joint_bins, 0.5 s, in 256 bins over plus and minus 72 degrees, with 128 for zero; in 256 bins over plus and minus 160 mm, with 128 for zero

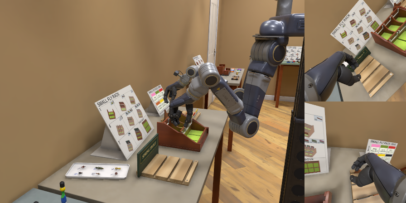R joints -27 29 27 85 -14 -70 31, 606 -134 152, 14 29 -94, 89 -45 -1, 20, tips 15 30 124, 23 64 126, 6 64 125, -10 40 66, -21 39 60. L joints 46 21 5 113 34 -112 -46, 376 394 219, 0 0 -100, -97 24 0, 24, tips 15 -27 124, 23 -66 126, 7 -66 125, -10 -40 66, -22 -39 59. Torso joints 722. Base. Camera 112 1344 576, 37 -89 -26, -93 -38 0

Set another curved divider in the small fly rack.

157 143 128 102 163 128 66 52 128 128 128 128 128 128 128 128 128 128 128 128 128 128 128 128 128 128 128 128 128 128 64 128 128 128 128 128 128 128 128 128 128 128 128 128 128 128 128 128 128 128
